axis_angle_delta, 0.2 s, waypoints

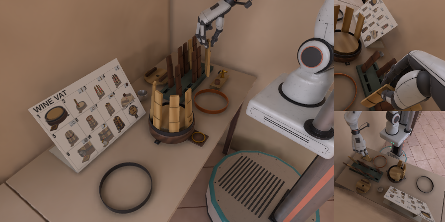R 524 10 1036, -1 -3 -100, 62 78 -3, 5, tips 22 52 176, 34 77 178, 9 78 178, -14 60 80, -31 60 72. Camera -69 865 1533, 53 -51 -68, -69 -72 0

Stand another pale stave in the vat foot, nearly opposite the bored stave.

position: -0.9 2.5 0.0; rotation: 0.04 0.05 1.00 8.0; gripper: 0.0; thumb: 0.4 3.4 -1.5; index: -0.5 -1.7 -0.7; middle: -0.1 -1.7 -0.9; ring: 0.0 0.0 0.0; little: 0.1 0.0 0.0
